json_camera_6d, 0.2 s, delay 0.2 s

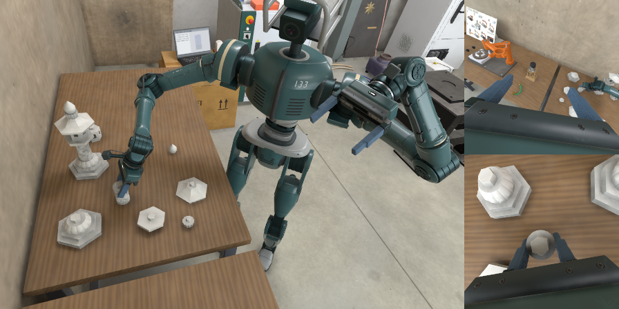R -400 123 1064, -49 74 46, -40 -66 64, 46. L 222 -49 641, -76 65 -6, -56 -61 57, 110. Base. Camera 1770, 10 -72 -69
{"right": {"position": [-0.400, 0.123, 1.064], "rotation": [-0.774, -0.124, -0.621, -0.405, -0.658, 0.635], "gripper": 0.046}, "left": {"position": [0.222, -0.049, 0.641], "rotation": [-0.329, -0.465, -0.822, -0.558, -0.606, 0.566], "gripper": 0.110}, "base": [0.000, 0.000, 0.000]}

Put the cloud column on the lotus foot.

{"right": {"position": [-0.401, 0.114, 1.051], "rotation": [-0.769, -0.118, -0.628, -0.416, -0.654, 0.632], "gripper": 0.036}, "left": {"position": [0.222, -0.048, 0.641], "rotation": [-0.329, -0.465, -0.822, -0.558, -0.606, 0.566], "gripper": 0.110}, "base": [0.000, 0.000, 0.000]}
